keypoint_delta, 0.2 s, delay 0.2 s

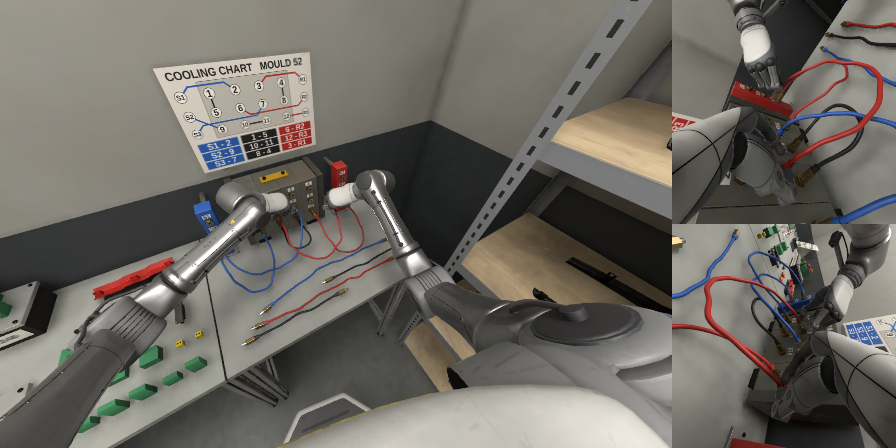R -10 582 641, -23 79 56, -95 -8 -29, 0, tips 18 39 122, 19 60 124, 7 48 69, -11 47 62. L -202 571 572, -19 91 37, -83 5 -56, 11, tips 17 -31 122, 18 -71 123, 7 -47 80, -11 -44 71. Base. Camera 713, 0 73 69, 100 0 0

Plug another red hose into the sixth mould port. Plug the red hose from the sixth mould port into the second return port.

R532496522493501497494502493t501505498i501495497m500500500r500500499 L516476496502494514494494509t500500500i500500500m500500500r500500500
